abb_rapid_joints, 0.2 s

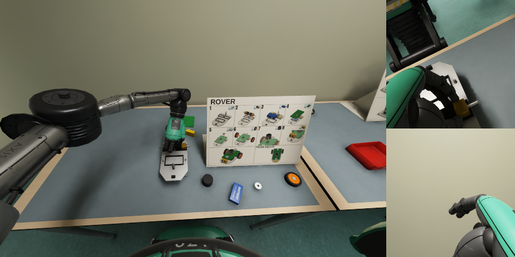R joints 34 55 47 109 83 -90 37, 393 -447 1357, 57 63 -52, 81 -37 45, 96, tips 15 -10 124, 23 100 125, 6 103 125, -10 40 67, -22 39 60. L joints 87 9 -105 56 113 -108 -126, 448 95 879, -2 26 -96, 100 3 -1, 19, tips 15 -30 124, 24 -64 125, 6 -64 125, -10 -43 56, -22 -42 51. Torso joints 287. Base. Head -2 42. Camera 118 -3 1341, 68 -2 -73, -3 -100 0
T_ROB_R: MoveAbsJ [34.5,54.7,47.0,109.1,83.3,-90.0,36.8], vmax, fine, tool0;
T_ROB_R: g_MoveTo 96.0;
T_ROB_R: Set_thumb [15.3,-9.7,123.7];
T_ROB_R: Set_index [23.2,99.9,125.3];
T_ROB_R: Set_middle [5.8,103.5,125.3];
T_ROB_R: Set_ring [-9.8,39.8,67.0];
T_ROB_R: Set_little [-21.6,38.9,60.0];
T_ROB_L: MoveAbsJ [87.2,9.5,-105.5,56.0,112.8,-107.5,-126.3], vmax, fine, tool0;
T_ROB_L: g_MoveTo 18.6;
T_ROB_L: Set_thumb [15.0,-30.1,124.1];
T_ROB_L: Set_index [23.7,-63.8,125.2];
T_ROB_L: Set_middle [6.0,-63.7,125.3];
T_ROB_L: Set_ring [-10.0,-42.5,55.6];
T_ROB_L: Set_little [-22.0,-41.6,50.6];
Set_torso [286.6];
Set_base [0.0,0.0,0.0];
Set_head [-1.7,42.5];

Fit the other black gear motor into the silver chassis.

T_ROB_R: MoveAbsJ [31.6,48.3,50.5,113.4,85.2,-91.1,26.2], vmax, fine, tool0;
T_ROB_R: g_MoveTo 89.5;
T_ROB_R: Set_thumb [15.3,-4.7,124.7];
T_ROB_R: Set_index [23.2,98.5,125.3];
T_ROB_R: Set_middle [5.8,98.5,125.3];
T_ROB_R: Set_ring [-9.7,39.8,66.3];
T_ROB_R: Set_little [-21.4,39.1,59.5];
T_ROB_L: MoveAbsJ [87.2,9.4,-105.4,56.0,112.8,-107.5,-126.3], vmax, fine, tool0;
T_ROB_L: g_MoveTo 20.5;
T_ROB_L: Set_thumb [15.1,-29.7,123.8];
T_ROB_L: Set_index [23.7,-64.5,125.0];
T_ROB_L: Set_middle [6.0,-65.7,125.3];
T_ROB_L: Set_ring [-10.1,-42.8,55.4];
T_ROB_L: Set_little [-21.5,-41.7,50.9];
Set_base [0.2,0.0,0.0];
